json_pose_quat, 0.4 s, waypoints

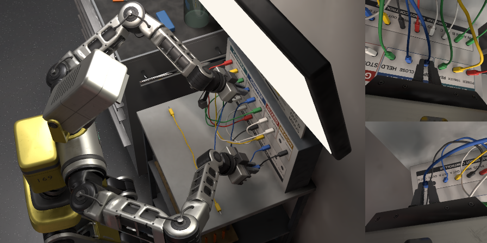R 555 -179 129, 74 8 -67, -10 100 0, 12. L 603 68 209, 74 8 -67, -11 99 0, 12. Base. Camera 123 -915 1603, 15 54 -83, 96 -28 -1
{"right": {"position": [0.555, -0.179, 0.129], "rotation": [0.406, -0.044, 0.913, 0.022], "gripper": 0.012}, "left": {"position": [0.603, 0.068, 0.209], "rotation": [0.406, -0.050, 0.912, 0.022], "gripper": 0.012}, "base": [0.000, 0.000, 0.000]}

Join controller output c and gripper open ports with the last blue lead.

{"right": {"position": [0.597, -0.159, 0.113], "rotation": [0.411, -0.048, 0.910, 0.022], "gripper": 0.000}, "left": {"position": [0.604, 0.068, 0.209], "rotation": [0.408, -0.050, 0.911, 0.021], "gripper": 0.000}, "base": [0.000, 0.000, 0.001]}
